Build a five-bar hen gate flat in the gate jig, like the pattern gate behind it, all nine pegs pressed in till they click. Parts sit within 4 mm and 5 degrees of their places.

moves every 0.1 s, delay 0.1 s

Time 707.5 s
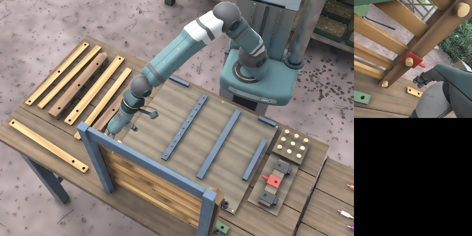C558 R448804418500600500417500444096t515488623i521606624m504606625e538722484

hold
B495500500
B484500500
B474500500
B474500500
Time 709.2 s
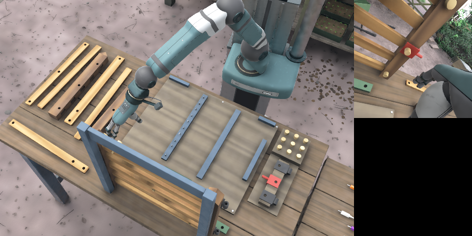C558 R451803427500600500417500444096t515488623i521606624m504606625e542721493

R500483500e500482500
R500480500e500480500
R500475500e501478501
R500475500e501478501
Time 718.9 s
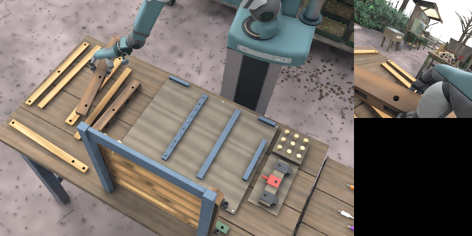C558 R418819508471593479406477526040t516518625i521573626m504573625e503700516

R535476490512489506500t504539487i499475492m501488496
R531477489512489506500t505545482i499471490m501485495
R526478489512489504500t505547481i498470489m501484495
R521479490513489504500
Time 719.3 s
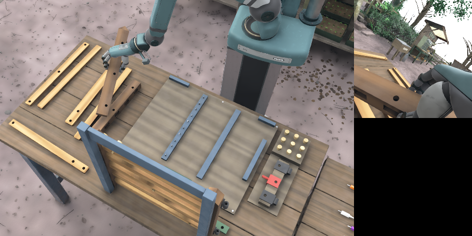C558 R433809505464593490407465505039t516518624i522573626m504573625e510688514

R515480489513489503500t505545482m500485495
R510481489512490502500t505542484i501472491m500486496
R506484490511491502500t503539486i502475492m500488496
R503488492508493501500t502536488i502477493m501489496
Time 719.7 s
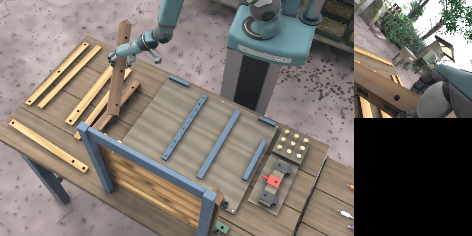C558 R440801501461592502409462483039t516518624i519573625m504572625e517681511

R501493496504496500500t501533490i500479494m500490497
Rt501531491i499480495m500491497
Rt502530492i499481495
Rt502529492
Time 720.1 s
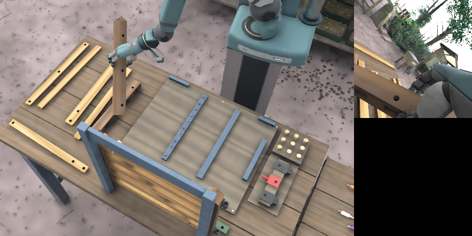C558 R441798499460591507411463474040t515518624i521573625m504573625e520678510

hold
Rt502532491i500480495
R500499499t503536488i500477493m500489496
R501499499t503539487i499475492m500488496
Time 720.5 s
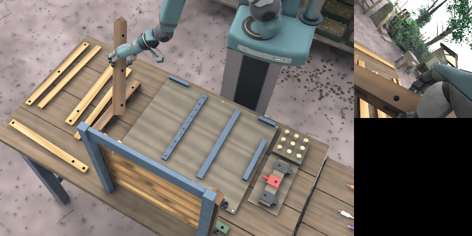C558 R441798499460591507411463474040t515518624i521573626m504573625e520678510

hold
hold
hold
Rm501488496 B500500503
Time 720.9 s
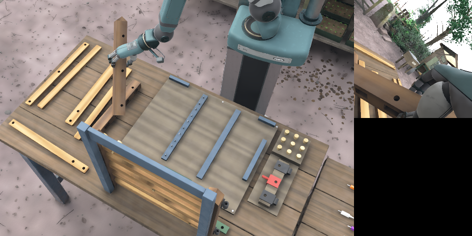C558 R441798499460591507411463474040t515518624i520573625m504573625e520678510

B501500511
B503500522
B504500534
R500499499 B505500545
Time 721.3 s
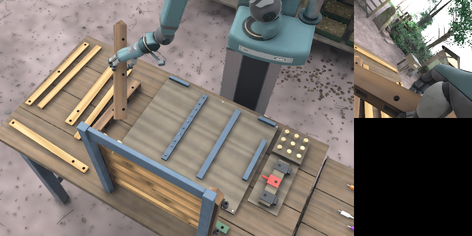C558 R442798492459591505412463470040t515518624i520573625m504573625e520678508

R501499499 B506500554
B507500562
B508500569
B509501574
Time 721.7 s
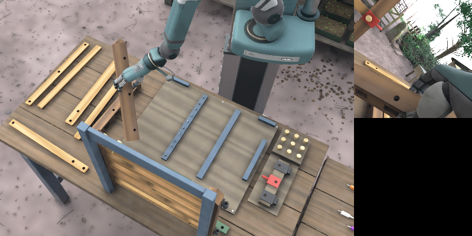C558 R450798465459591498419463456040t515518624i520573625m504573625e524678496

B509501577
R501498499 B509501578
B509501576
B509501574
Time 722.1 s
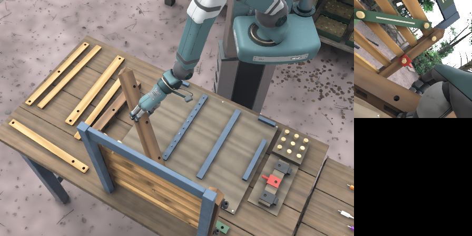C558 R468798432461591488431463438039t515518624i520573625m504573625e533678479

B508501570
B507501565
R500499501 B507500557
B506500548
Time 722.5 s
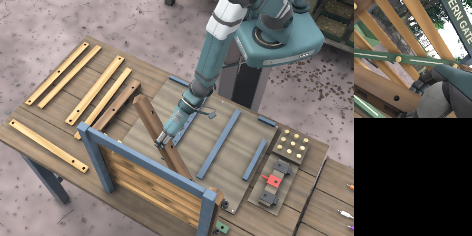C558 R488798410464591481444463426039t515518624i520573625m504573625e544678466

B504500538
R500498501 B503500527
B502500516
R499499501t502538487i500476493 B499500506
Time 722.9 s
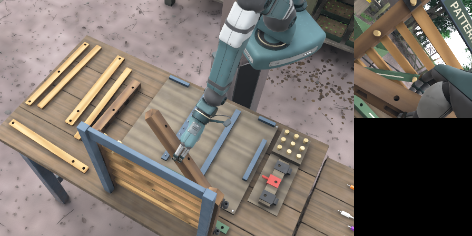C558 R503798397466591477453463420039t515518624i520573625m504573625e552678460

B494500506
B487500512
B479500522
R501497501 B470499530
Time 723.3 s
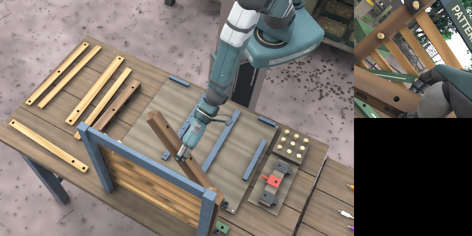C558 R504798397467591476455463419039t514518624i521573625m504573625e552678461

R501498501t504537488 B463499538
B456498544
B451498550
R501498501 B445497556
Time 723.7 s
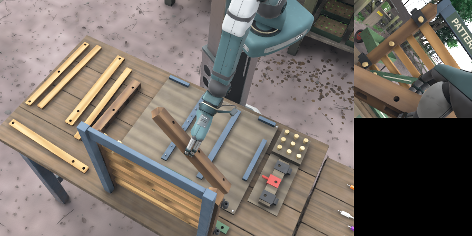C558 R513798404470591472466463414040t514518624i521573625m505573625e552678472

Rt504536489i500478494m500489497 B440497560
B436496564
R500499500 B433496567
Rt503535489 B431496569
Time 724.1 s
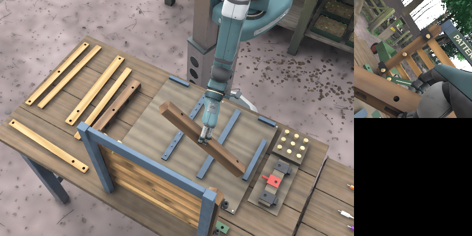C558 R522798415475591468480463409040t514518624i522573626m505573626e549678490

Rt504534490i498479494 B430495569
B429495572
B429495570
B430495568
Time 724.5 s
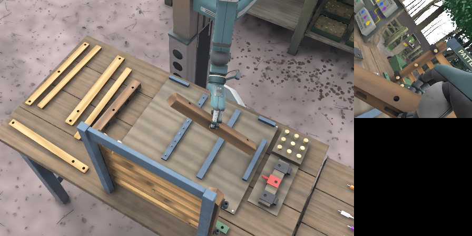C558 R532798433484591463503463407040t515518624i521573626m504573626e542678510

B432496567
B435496563
B440496560
B445496555
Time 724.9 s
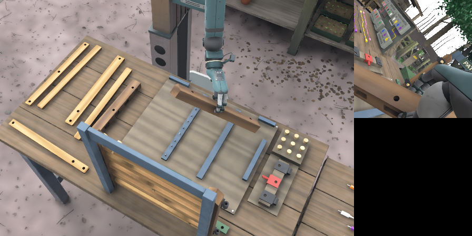C558 R536798450492591460521462410040t515518624i521573626m504573626e530678527

B450497549
R500499500 B457498541
B463498535
B470498530
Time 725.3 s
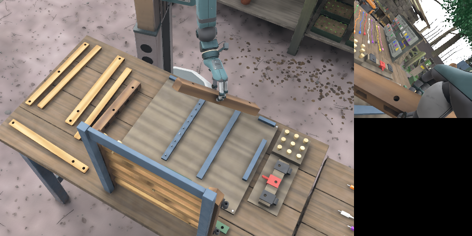C558 R537798462498591459534462414040t515518624i521573626m504573626e520678539

R500499500 B478499522
B486499512
R500499499 B494499506
hold
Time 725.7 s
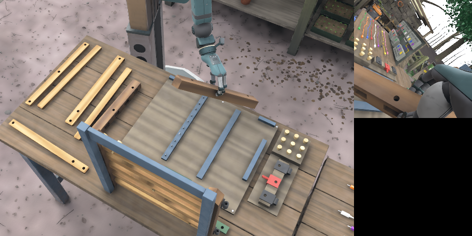C558 R536798467500591459539462416040t515518624i521573626m504573626e514678543

hold
hold
hold
hold
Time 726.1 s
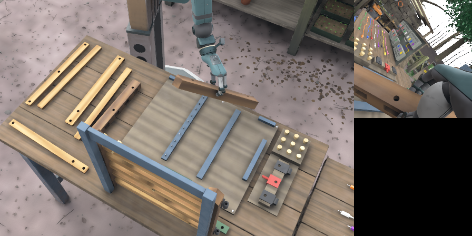C558 R537798467500591459539463416040t515518624i521573626m504573626e513678543

hold
hold
hold
R505496495500497503500 B500500500
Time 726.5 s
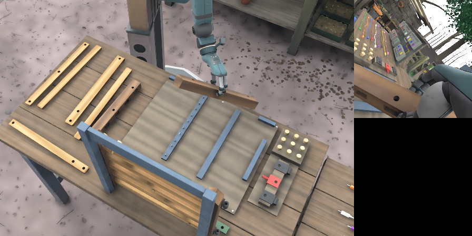C558 R537798467500591459539463416040t515518624i521573626m504573626e514678543

R510493489500494507500
R515490484500492509500
R518489481500491510500
R519489479500490511500
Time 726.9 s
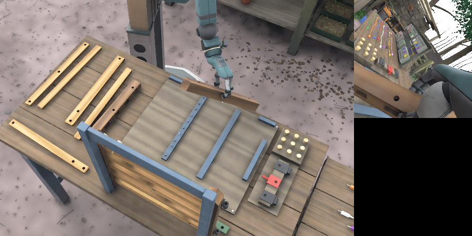C558 R542795462494591459550468420040t515518624i521573626m504573626e515678544

R520490478500490512500
R521491475500490511500
R522491473501490511500
R523492471501490511500
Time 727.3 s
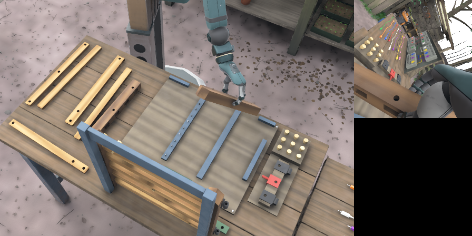C558 R549792452485590458565477427040t515518624i521573626m504573626e518680543

R524492469501490511500
R525494469502490511500
R525494470502490510500
R521494474501492508500
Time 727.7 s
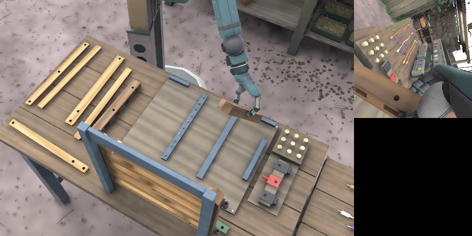C558 R560790437475587458579494439040t516518624i521573626m504573626e522686538

R516495480500494506500
R509496490500496503500
hold
hold
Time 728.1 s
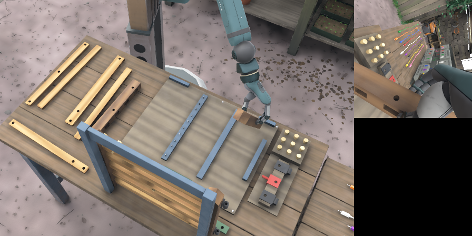C558 R565789430472586457584501446040t516518624i521573626m504573626e525694534

hold
R510506504500497501500t502535489
R520514508500494502500
R517522506500495502500
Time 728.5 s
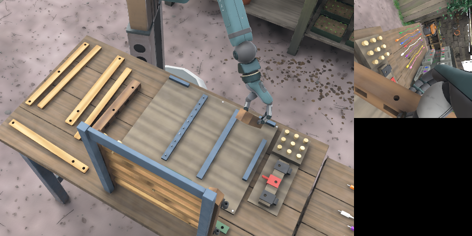C558 R567789430472586457585501447040t516518624i521573626m504573626e526694534

R507524500499497501500
R498523493499499501500i500478494
R493518488498500501500
R491517486498500501500
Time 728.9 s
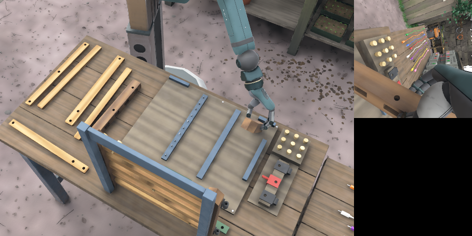C558 R571799430472584455587503451040t515518624i521573626m504573626e529701531

R491517486497500502500
R491518486
R491518487498500502500
R491519487497500502500t502534490i499479494
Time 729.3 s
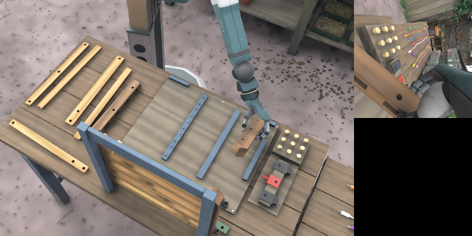C558 R567807424470583452587503451040t515518624i522573626m504573626e528709527

R492520488497500501500
R494520490498500501500
R494520492498500501500
R495521493498500501500
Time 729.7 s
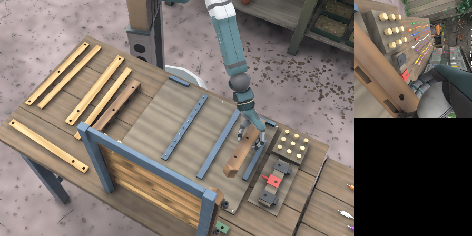C558 R564816419469581450587503451040t515518624i522573626m504573626e528719523

R495522494
R496523495498500501500
R497523496
R498523497
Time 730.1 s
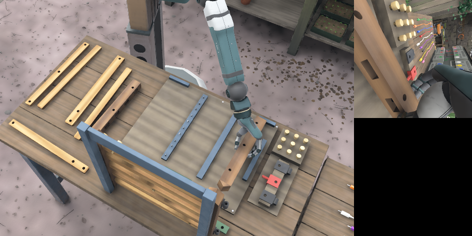C558 R562828415468579448587503451040t515518624i522573626m504573626e527729521

R499522498
R501518499
R504512498500500500500
R509505496501500499500
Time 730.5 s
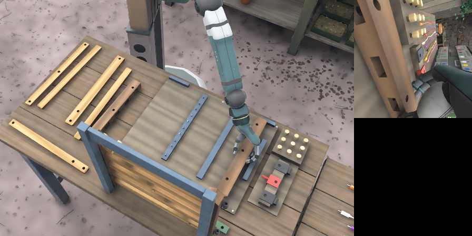C558 R562836415468579448587503451040t515518624i522572625m504573626e527739520

R512501496501500499500
R510500501501500499500
R507500505501500499500
R504500505
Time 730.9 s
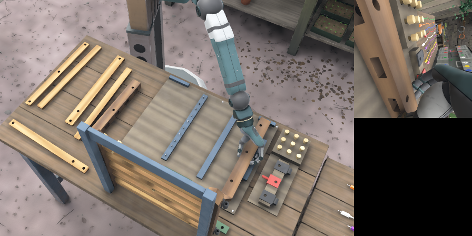C558 R566838414469581450587503451040t515518624i522572625m504573626e529745521

hold
Rt505534490m500488496
hold
R502501502t504526494i499485497m500491497
Rt501509499i500495499m500497499
Rt500499500i500501500m501501500
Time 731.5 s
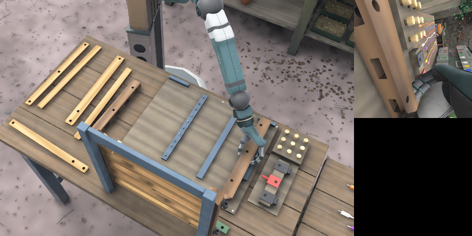C558 R566838414469581450587502451040t514518624i522572625m504573626e529744521

Rt500498500i500504500m501504500
Rt500497499i500506500m500506500
R500500501t501492499i500514500m500511500
Ri500515499
